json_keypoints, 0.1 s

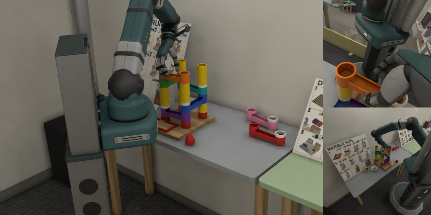R 277 369 265, 25 -29 -92, -81 -59 -4, 50, tips 15 15 124, 21 79 125, 4 79 125. Base. Camera -5 -1346 855, 12 91 -40, 99 -16 -6
{"arm": {"points": [247.0, 403.4, 375.8, 305.4, 389.2, 266.2, 248.9, 348.4, 263.6], "thumb": [14.6, 14.6, 124.1], "index": [20.8, 79.3, 125.1], "middle": [3.8, 79.3, 125.1]}, "base": [0.0, 0.0, 0.000]}

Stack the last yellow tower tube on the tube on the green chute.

{"arm": {"points": [205.9, 415.8, 395.5, 277.6, 401.6, 294.1, 219.4, 364.2, 282.4], "thumb": [14.7, 14.7, 124.1], "index": [20.7, 80.2, 125.2], "middle": [3.8, 79.9, 125.1]}, "base": [-0.1, 0.0, 0.000]}
